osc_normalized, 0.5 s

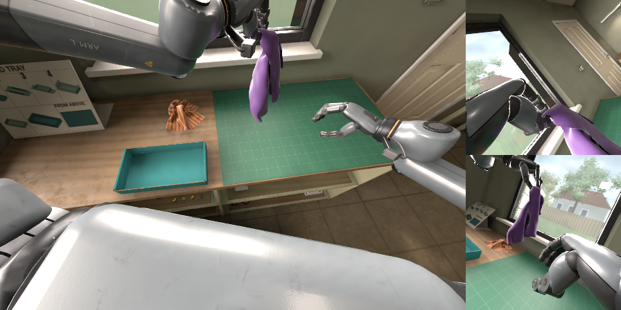R 490 -211 1037, 19 55 -81, 70 50 51, 35, tips 17 21 123, 26 73 124, 6 73 124, -15 73 121. L 564 24 1252, 61 -28 -74, -67 31 -67, 0, tips 16 -33 124, 24 -49 125, 6 -49 125, -13 -48 121. Base. Head 10 60. Camera 116 11 1421, 49 9 -87, 17 -98 0

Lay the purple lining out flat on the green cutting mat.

[0.149, 0.038, -0.024, 0.156, 0.368, 0.252, 0.23, 0.000, -0.011, 0.001, 0.000, 0.000, 0.000, 0.000, 0.000, 0.000, 0.000, 0.000, 0.000, 0.000, 0.000, 0.000, 0.000, 0.000, 0.000, 1.00, 0.000, 0.000, 0.000, 0.000, 0.000, 0.000, 0.000, 0.000, 0.000, 0.000, 0.000, 0.000, 0.000, 0.000, 0.000, 0.000, 0.000]
